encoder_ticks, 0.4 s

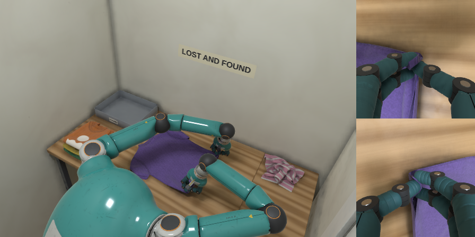R joints 116 70 -71 133 104 -71 -12, 368 -66 860, -6 30 -95, -17 94 31, 0, tips 0 -2 140, 12 6 144, -12 4 144. L joints 127 22 -78 55 -104 96 -19, 647 -14 862, 26 24 -94, 23 -96 -18, 0, tips 0 4 142, 12 -6 144, -12 -8 146. Torso joints 335. Base. Camera -233 -552 1885, 56 54 -63, 71 -70 4
3372,2848,1240,3557,3232,1241,1911,0,0,-2,140,12,6,144,-12,4,144,3490,2302,1156,2678,869,3139,1831,0,0,4,142,12,-6,144,-12,-8,146,335,0,0,2048

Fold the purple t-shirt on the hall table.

3328,2896,1225,3575,3197,1244,1872,0,0,16,129,12,-12,135,-12,-12,135,3495,2151,1134,2436,863,3125,1745,0,0,-9,134,12,6,138,-12,7,138,335,0,0,2048
